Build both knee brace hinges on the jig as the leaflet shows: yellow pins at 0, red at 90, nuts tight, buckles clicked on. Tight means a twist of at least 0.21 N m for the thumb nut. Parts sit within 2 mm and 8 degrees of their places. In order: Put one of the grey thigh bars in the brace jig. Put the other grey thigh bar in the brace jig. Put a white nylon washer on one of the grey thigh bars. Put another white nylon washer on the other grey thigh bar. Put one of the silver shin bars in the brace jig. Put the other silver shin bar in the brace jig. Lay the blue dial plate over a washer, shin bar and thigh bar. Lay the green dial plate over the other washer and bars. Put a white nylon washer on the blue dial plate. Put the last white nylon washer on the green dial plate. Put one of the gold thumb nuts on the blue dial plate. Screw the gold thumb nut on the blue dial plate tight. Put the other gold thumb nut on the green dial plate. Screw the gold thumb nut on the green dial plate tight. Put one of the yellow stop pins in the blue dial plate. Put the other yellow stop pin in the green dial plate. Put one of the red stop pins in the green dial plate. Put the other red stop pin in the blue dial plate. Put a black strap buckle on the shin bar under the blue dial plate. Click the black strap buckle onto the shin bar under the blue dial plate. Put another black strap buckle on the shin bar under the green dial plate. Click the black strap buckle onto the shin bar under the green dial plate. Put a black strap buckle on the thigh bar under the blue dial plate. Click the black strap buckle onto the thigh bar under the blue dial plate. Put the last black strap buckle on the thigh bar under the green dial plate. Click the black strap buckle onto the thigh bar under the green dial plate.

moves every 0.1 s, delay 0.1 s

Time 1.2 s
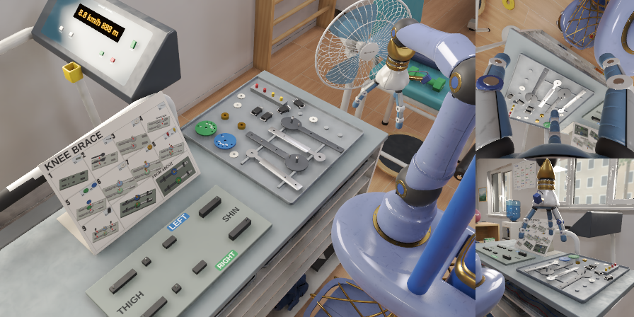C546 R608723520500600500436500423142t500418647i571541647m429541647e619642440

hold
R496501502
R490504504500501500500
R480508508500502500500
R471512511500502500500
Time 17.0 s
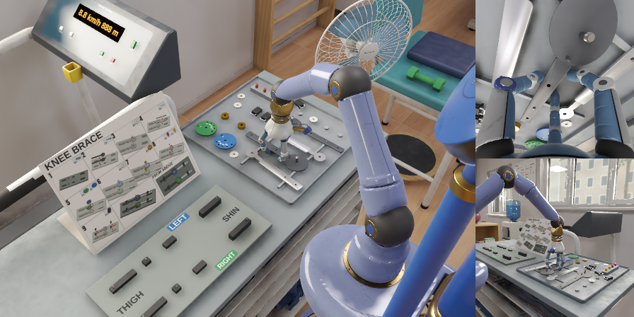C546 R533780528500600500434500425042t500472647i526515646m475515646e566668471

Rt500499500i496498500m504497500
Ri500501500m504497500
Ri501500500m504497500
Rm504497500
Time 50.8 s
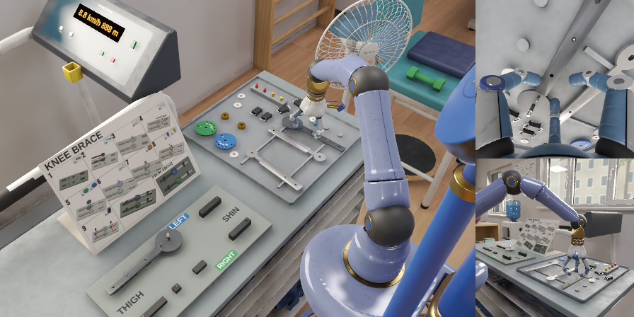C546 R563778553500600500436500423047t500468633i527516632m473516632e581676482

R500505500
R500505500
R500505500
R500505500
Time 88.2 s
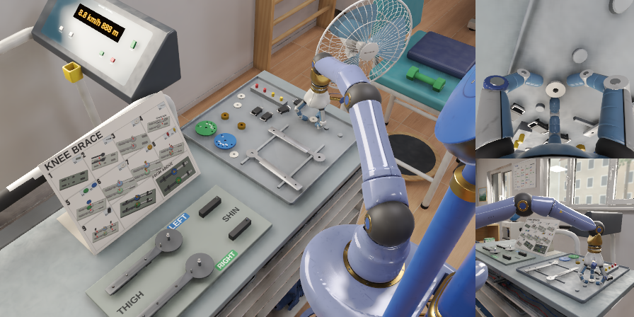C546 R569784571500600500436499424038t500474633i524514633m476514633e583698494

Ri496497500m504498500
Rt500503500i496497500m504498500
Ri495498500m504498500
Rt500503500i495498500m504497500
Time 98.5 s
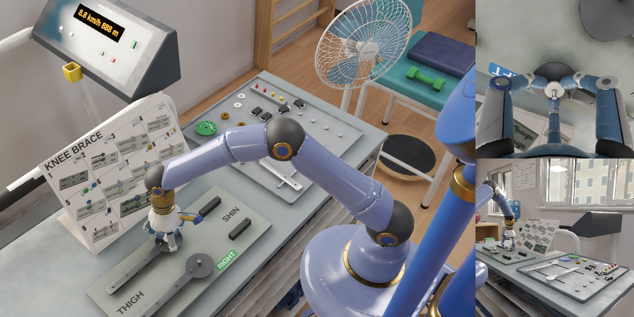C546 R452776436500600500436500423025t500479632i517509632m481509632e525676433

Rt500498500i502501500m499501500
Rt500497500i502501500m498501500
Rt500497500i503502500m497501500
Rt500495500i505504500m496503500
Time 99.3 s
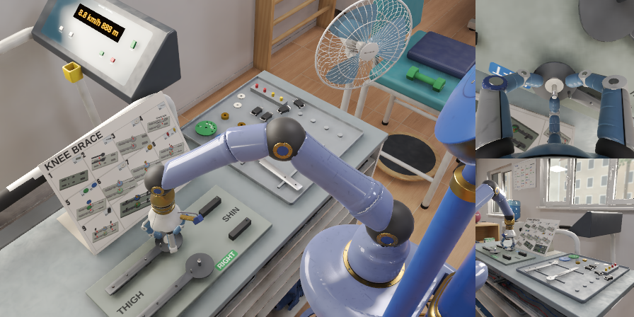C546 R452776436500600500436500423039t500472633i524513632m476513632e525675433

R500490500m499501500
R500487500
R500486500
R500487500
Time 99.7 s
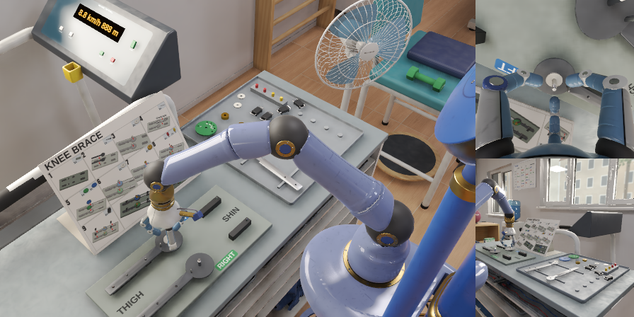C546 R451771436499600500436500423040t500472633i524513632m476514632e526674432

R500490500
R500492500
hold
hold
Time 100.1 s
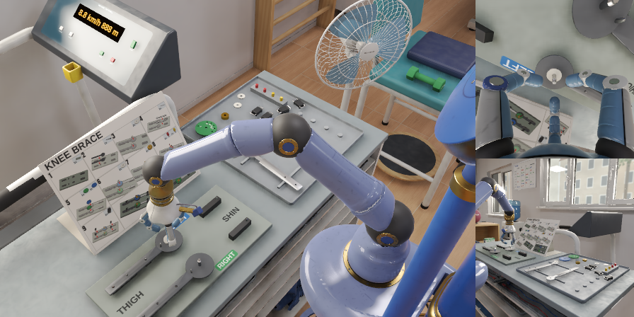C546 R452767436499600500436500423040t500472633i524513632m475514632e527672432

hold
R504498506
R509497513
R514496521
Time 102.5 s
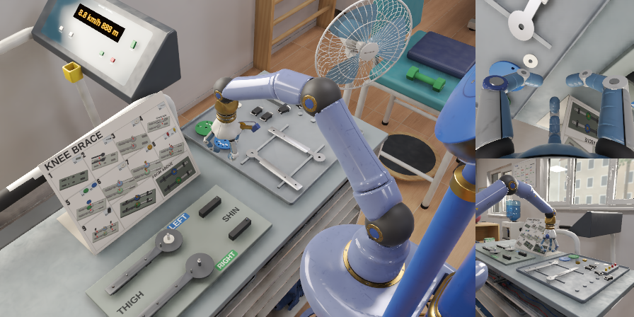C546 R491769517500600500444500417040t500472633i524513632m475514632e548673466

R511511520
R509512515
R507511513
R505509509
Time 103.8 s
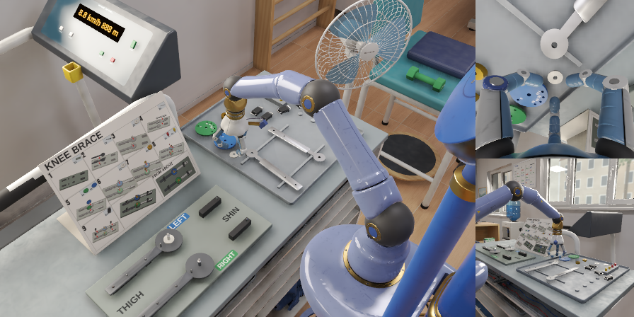C546 R497776528500600500445500417040t500472633i524513632m475514632e550680474

R499504499
R499505499
R499505499
R499505500
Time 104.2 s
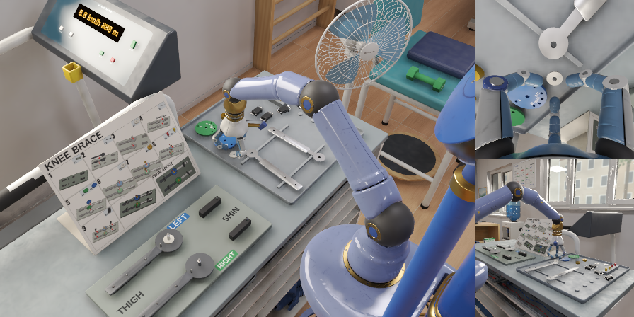C546 R497778527500600500445500417040t500472633i524513632m475514632e550681474

R500505500
R500505500
R500505500
R499505500
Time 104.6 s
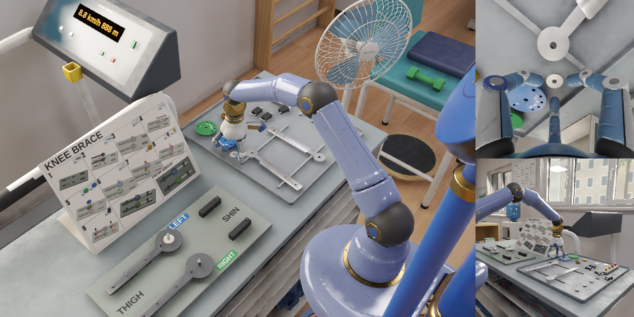C546 R497780527500600500445500417040t500472633i524513632m475514632e549682474

R499505499
R499504499
R499503500
R499503500
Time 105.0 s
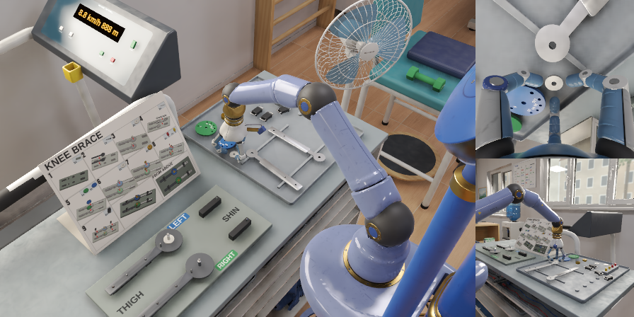C546 R496782527500600500445500417040t500472633i524513632m475514632e549683475

R500503500
R500502500
R500502500
R500502499
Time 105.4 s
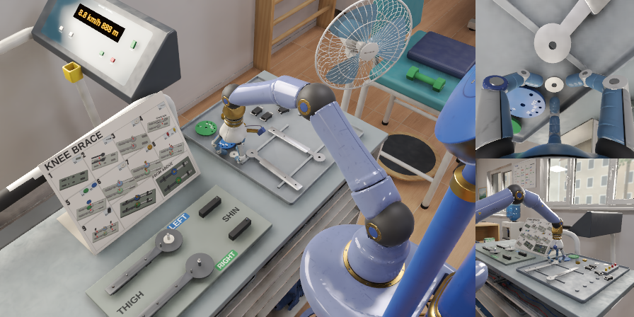C546 R496783527500600500445500417040t500472633i524513632m475514632e548684475

R501502499
R501502500
hold
R500500500
Ri501500501
hold
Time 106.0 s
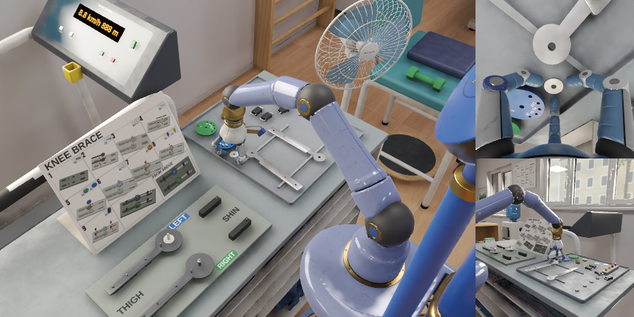C546 R496784527500600500445500417040t500472633i524514633m475514632e548684475

hold
R500500500i501501501
hold
Rt500503500i499499500m502499500
Rt500505500i496497500m504498500
Rt500505500
Rt500504500i495497500m504498500
Rt500503500i495497500m504498500
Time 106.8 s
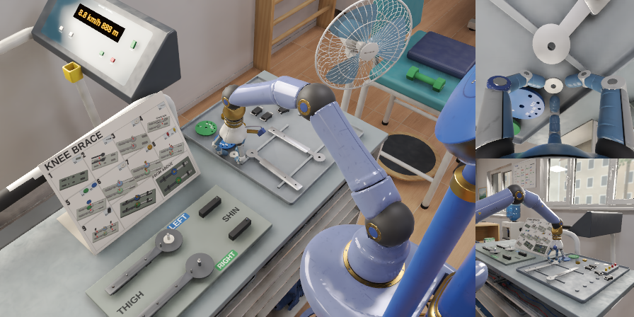C546 R496784527500600500445500417033t500476633i522513633m478512632e548684475

Rt500503500i496497500m504498500
Rt500503500i496497500m504498500
Rt500503500i496497500m504498500
Rt500499499i499499499m500500499
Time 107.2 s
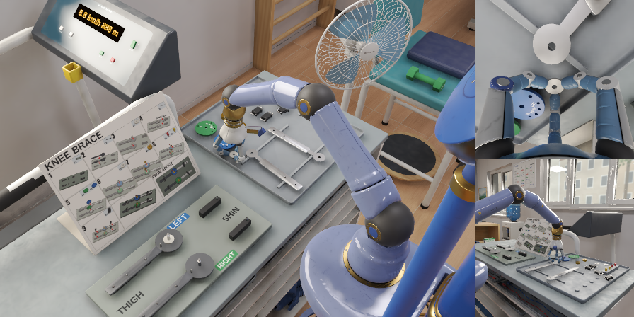C546 R496784527500600500445500417024t500479633i517510633m483510633e548684475

R500501500t500501498i496498497m503498498
Rt500502498i495497496m504497497
Rm504498498
hold
Ri496498498
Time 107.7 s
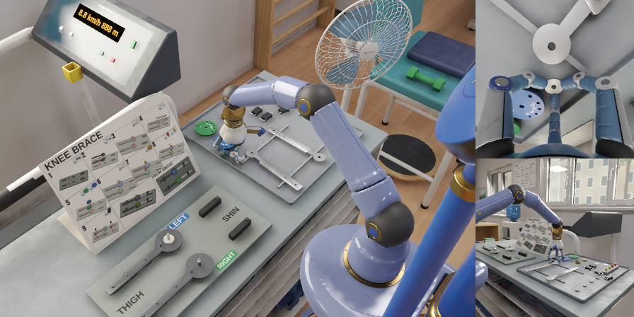C546 R496784527500600500445500417023t500479632i516509632m483510632e548684475

R500501500
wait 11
R500499500
R500497500
R500494500i497497498m503497499
R500492500
R500491500
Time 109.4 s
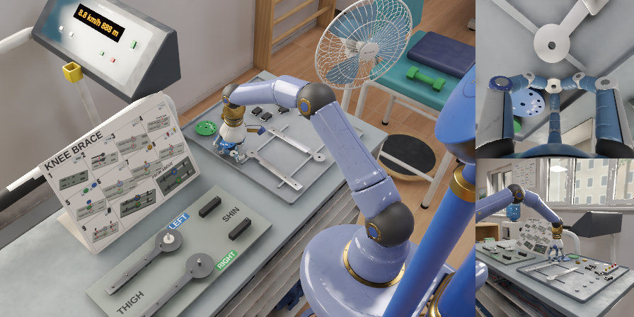C546 R496782527500600500445500417023t500479632i516509632m483510632e548684475

R500492501
R500492501t500502499i499497499m501499499
R500493501
R501495500
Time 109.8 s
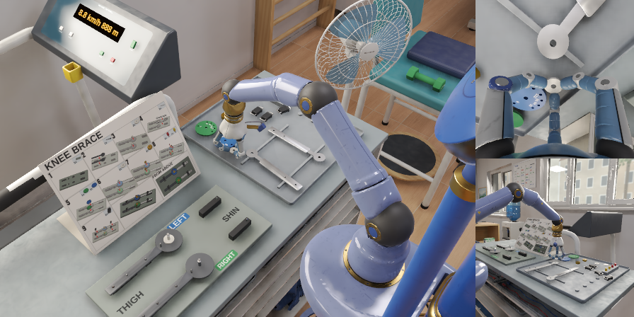C546 R496779527500600500445500417023t500479633i516509632m483509632e549682474

hold
R500500500
hold
R500499500i498498498
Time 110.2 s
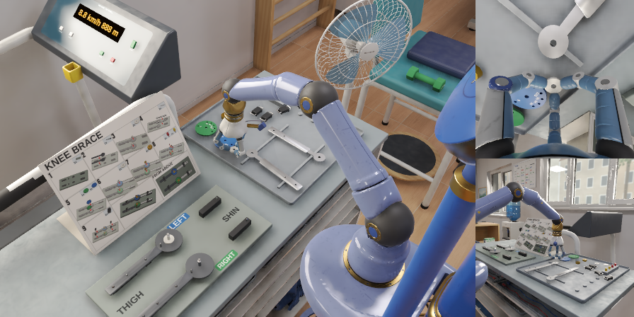C546 R496778527500600500445500417023t500479633i516509633m483509632e549682474

R500496498m501498498
R500492496t500503498
R501487494
R501484492m502498499
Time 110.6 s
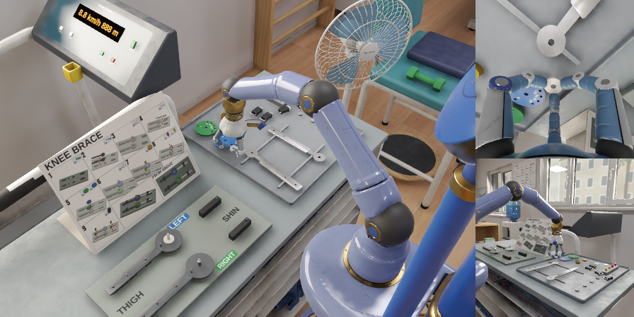C546 R496776526500600500445500417023t500479632i516509632m483509632e550680473

R500484489
R498485485500501500500
R495488478
R493492471
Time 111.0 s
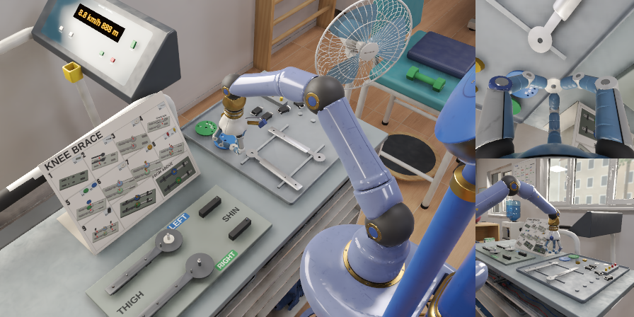C546 R496769520499600500444500417023t500479632i516509632m483509632e551675469

R493495466499501499500m501499499
R493496462i499498499
R493497461500502500500
R493497460i498498499m502499499
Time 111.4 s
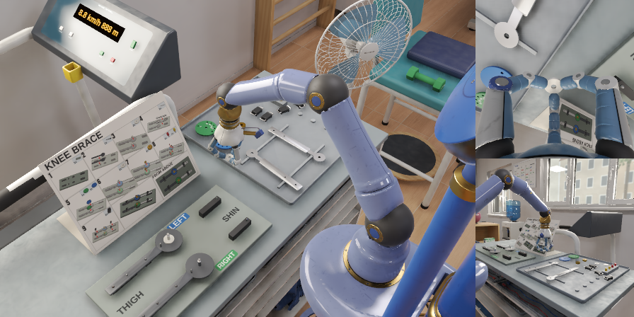C546 R493767505500600500443500418023t500479632i516508632m482509632e551668462

R494497460499501500500m503498499
R495497461499501500500
R494497462i497497498m504498498
R492498462500501499500t500501500i498498499m502499499
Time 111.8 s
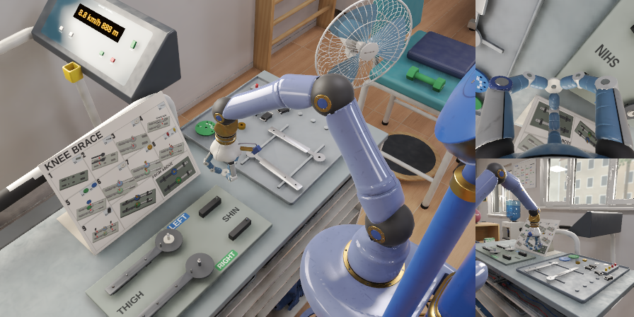C546 R490766488499600500441500419023t500479632i517508632m482509632e551661453

R491499461499502499500
R491498461i498499499
R492497461500501500500t500502499m502499498
R492497462500501500500
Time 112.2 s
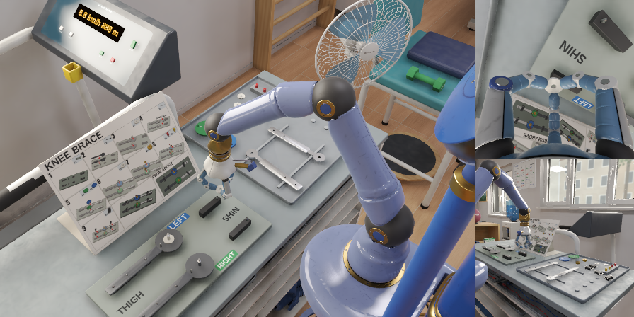C546 R486765471500600500439500420023t500479632i517508632m483509632e550658445

R492497462499501500500
R492497462499501500500
R493498462500502500500
R492498462
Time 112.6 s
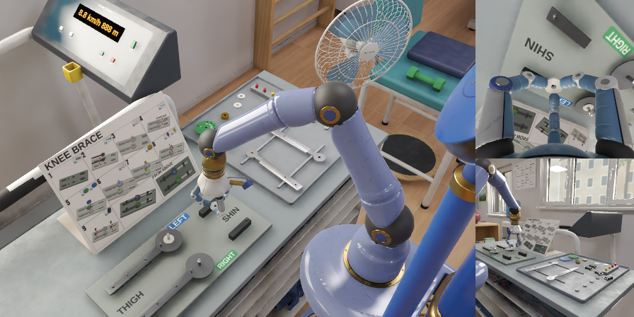C546 R483764454500600500438500422023t500479632i517508632m482509632e550656438

R493498462
R494497462499501500500
R493498464
R492500467500501500500
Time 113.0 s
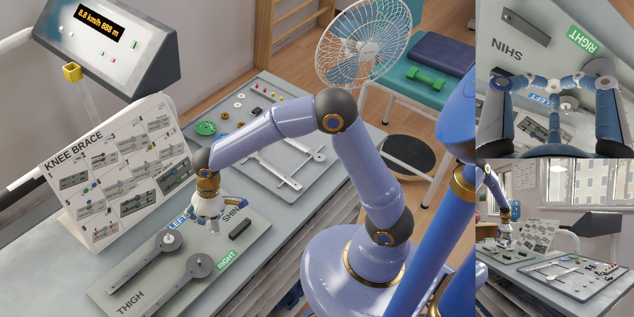C546 R480763437500600500436500423023t500479632i517508632m482509632e548654432

R492502472
R492502476
R492503479499500500500
R492505482
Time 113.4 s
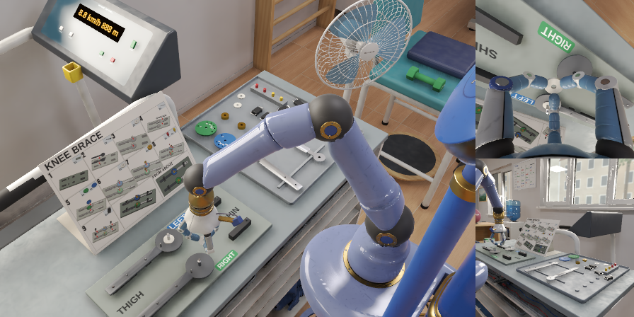C546 R477764425500600501436500423023t500479632i517508632m482509632e545655427

R493506483
R493506484
R495505488
R497505492
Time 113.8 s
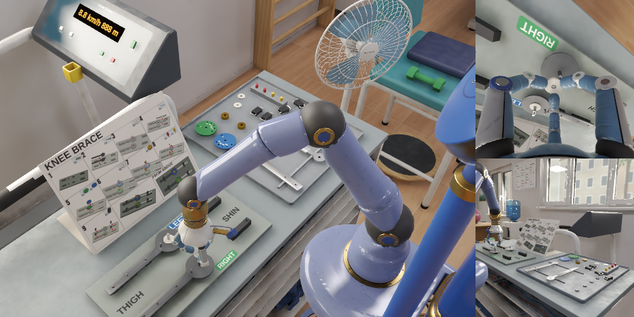C546 R474767418500600500436500423023t500479632i517508632m482509632e541658425

R498504496i497500499
R499504498
R500504499
Rt500501499
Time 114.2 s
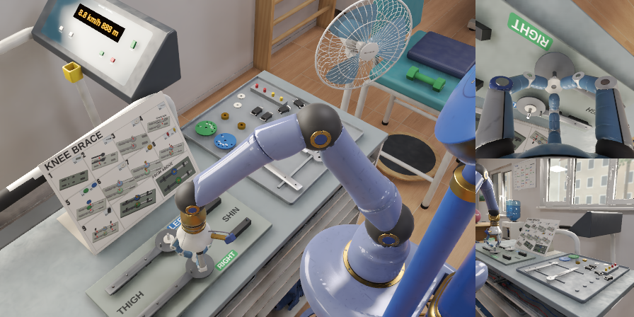C546 R473769416500600500436500423023t500479632i516509633m482509632e540659424

R500501500
hold
hold
hold
R502500499
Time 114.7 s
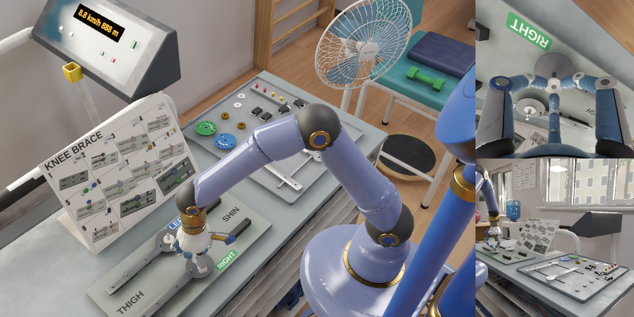C546 R473769416500600500436500423023t500479632i516509633m482509632e539659424

R503500499m503499499
R503500499
R503500500i497499498
R502500500t500501500
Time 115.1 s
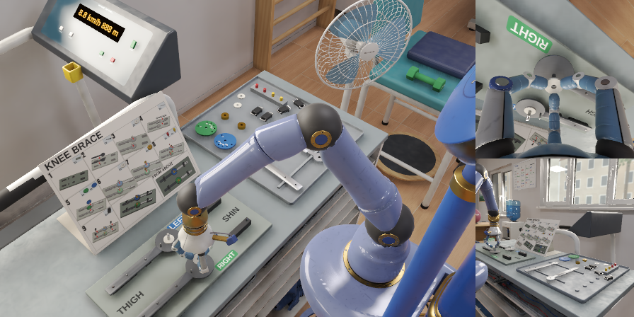C546 R474769416500600500436500423023t500479632i516509633m482509632e540659424

hold
hold
hold
hold
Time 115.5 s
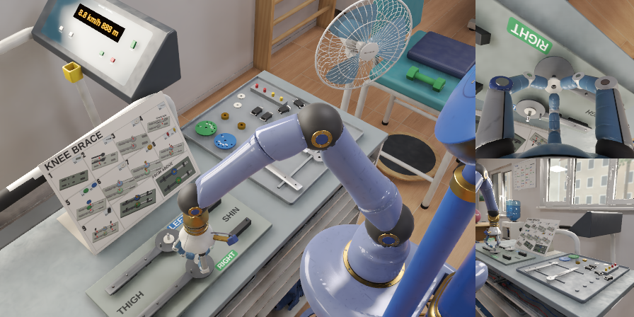C546 R474769416500600500436500423023t500479632i516509632m482509632e540658424

hold
R500501500
R501502500
R501502500
R501502500m504499498
R501502500m503499498
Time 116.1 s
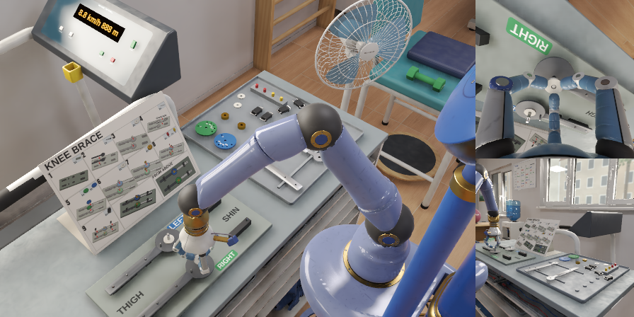C546 R474770416500600500436500423023t500479632i516509632m482509632e540658424

R500503500
R500504500
R500504500i498499499
R500504500
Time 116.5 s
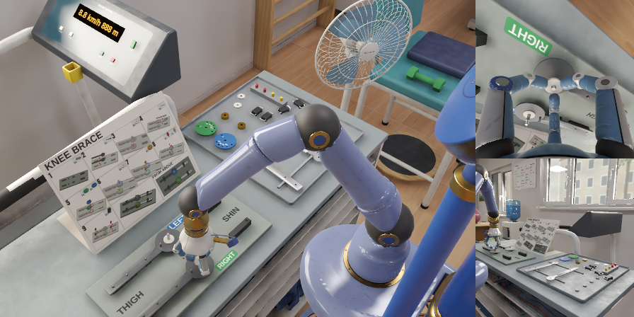C546 R474772416500600500436500423023t500479632i516509632m482509632e539659424

R500499500
Ri497498498m504499499
hold
R501500500t500502499
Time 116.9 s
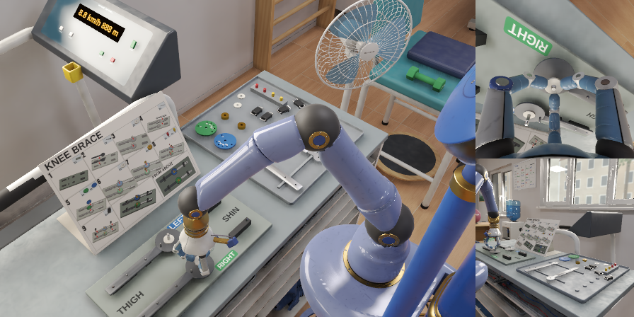C546 R474772416500600500436500423023t500479632i516509632m482510632e539659424

hold
Rm504498498
R500500500t500501499i498499499m503498498
R500501500
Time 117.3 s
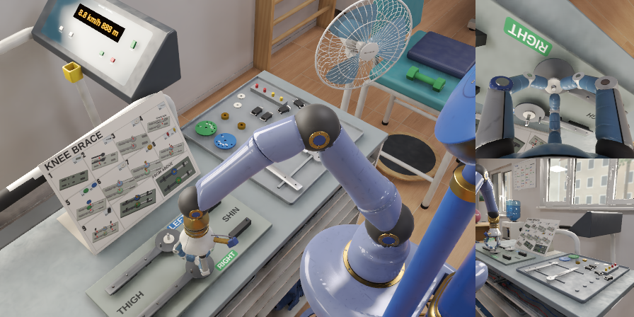C546 R474772416500600500436500423023t500479632i516509632m482510632e539659424

R500502500
R500504500
R500506500i497499499m504498499
R500499500t500502499
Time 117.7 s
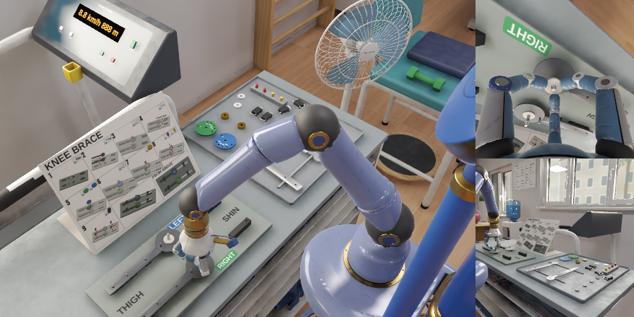C546 R474773416500600500436500423023t500479632i516509632m482510632e539659424

Ri497498498m504497498
hold
hold
hold
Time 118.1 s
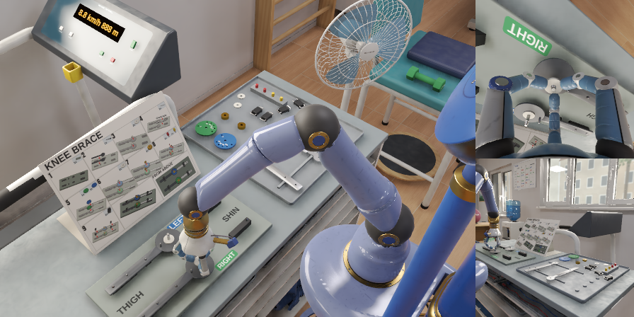C546 R474772416500600500436500423023t500479632i516509632m483509632e539659424

hold
Rt500501499i498499499m502499498
Rt500501500i499500500m501500500
Rt500499500i501500500m499500500
Rt500498500i502501500m498501500
Rt500497500i503501500m497501500
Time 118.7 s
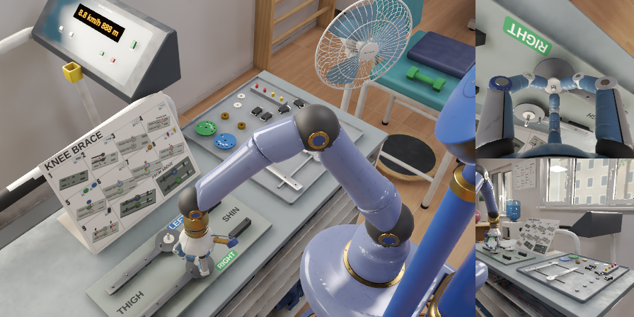C546 R474772416500600500436500423023t500479632i516509632m482510632e539659424

Rt500494500i507504500m495504500
Rt500496500
hold
hold
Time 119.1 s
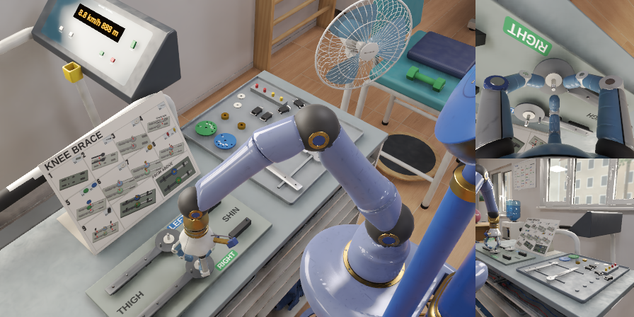C546 R474772416500600500436500423035t500474632i521512632m478512632e539659424

hold
hold
hold
Ri500501500
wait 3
R500498500
R500495500
R500492500
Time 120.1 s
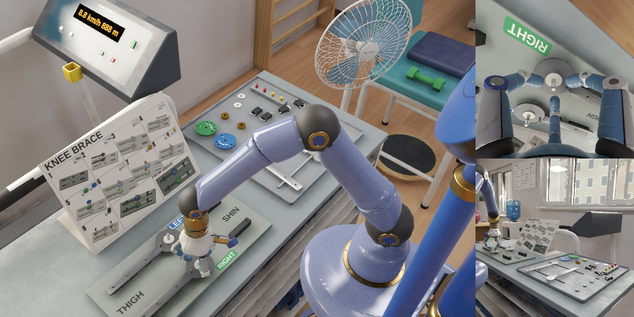C546 R474772416500600500436500423038t500473632i523514632m477513632e539659424

R500489500
R500488500
R501487499
R501488500
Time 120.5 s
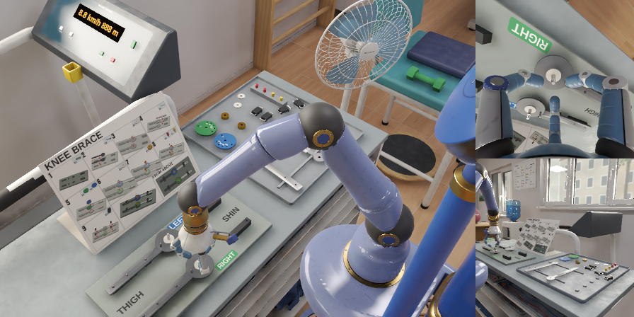C546 R474767416500600500436500423038t500473632i523514632m477513632e541658424

R500490500
R499492500
R500494500
hold
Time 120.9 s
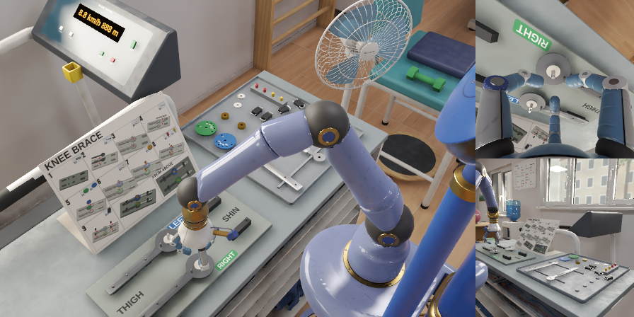C546 R474763416500600500436500423038t500473632i523514632m477513632e543656424

R500499500
hold
hold
R504499507
R509499515t500498500i501500500m499501500
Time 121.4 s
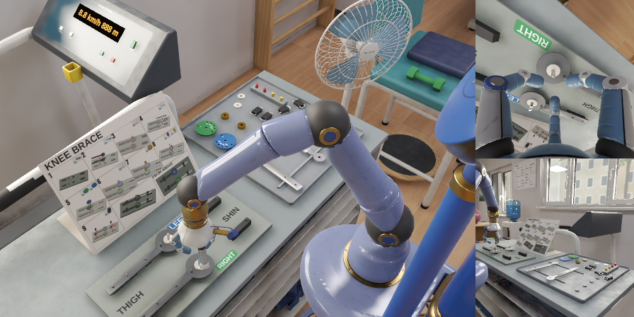C546 R474762416500600500436500423038t500473632i523514632m477513632e543656424

R514498524
R518497531i502501500m498501500
R522497536
R523498539t500498500i502501500m498501500
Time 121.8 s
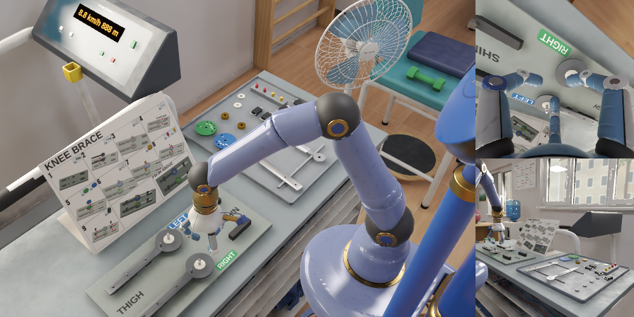C546 R481761427500600500436500423041t500471632i524514632m476514632e548653427

R524499539
R526499539t500498501i502501500m498501500
R525499539
R522499539
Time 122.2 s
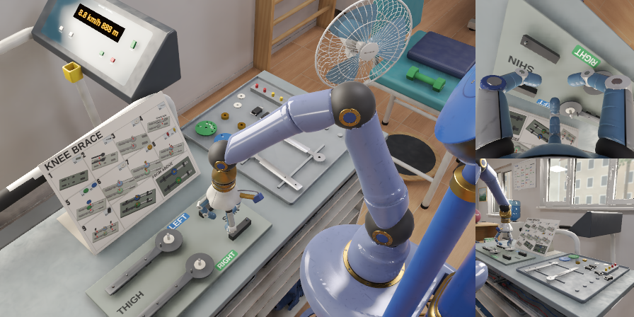C546 R492761445499600500436499423045t500469632i526515632m474515632e556650431

R521500538
R523501538
R524502538
R523503537501501500500
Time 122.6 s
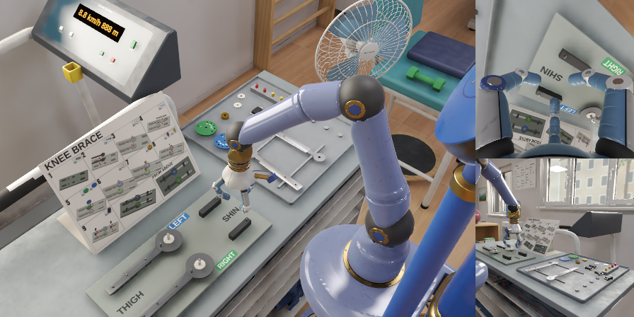C546 R501761461500600499436499423046t500469633i527516632m473516632e561649435

R523504537
R523504537
R524504537
R525503538
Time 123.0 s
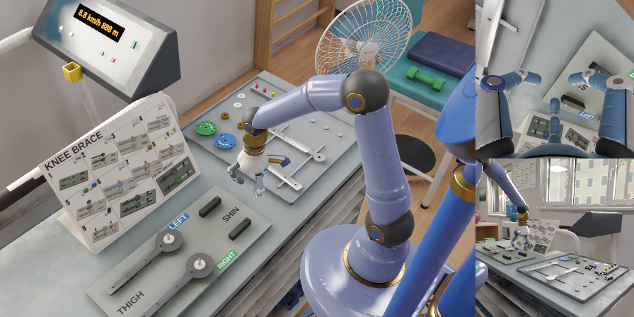C546 R511763478499600500435499424046t500469633i527516632m473516632e565649440

R525502539
R524501538
R522502538
R522503538
